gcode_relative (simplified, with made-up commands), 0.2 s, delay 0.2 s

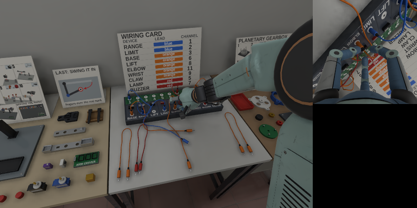R 541 2 87, 59 29 -76, 69 30 65, 26, tips 0 -20 145, 19 11 147, -18 11 147. Base. Camera 63 195 598, 68 -13 -72, -19 -98 0

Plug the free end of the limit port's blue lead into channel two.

G91 G1 X-17.7 Y5.4 Z7.9 A1.7 B6.9 C6.0 S25.5
